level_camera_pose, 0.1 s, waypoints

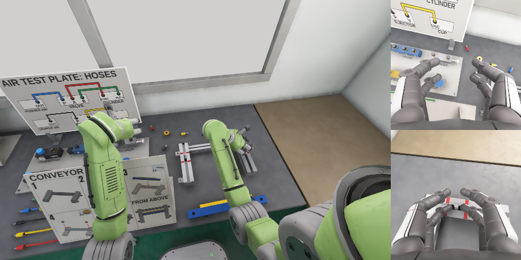R 238 670 446, 67 71 22, 32 -1 -95, 16, tips 18 -16 147, 18 16 147, -18 16 147, -18 -16 147. L -266 514 411, -15 76 63, 94 -8 32, 60, tips 18 38 146, 18 -38 147, -18 -38 147, -18 38 147. Base. Camera 743, 0 78 63, 100 0 0
R560667362567571522532499405016t500500500i500500500m500500500r500500500 L434629353485576563594492532060t500500500i500500500m500500500r500500500 B500500500

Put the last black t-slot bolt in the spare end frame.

R559665362567571521531500405050t500483500i500517500m500516500r500483500 L445626355491577563590480538059 B500499500
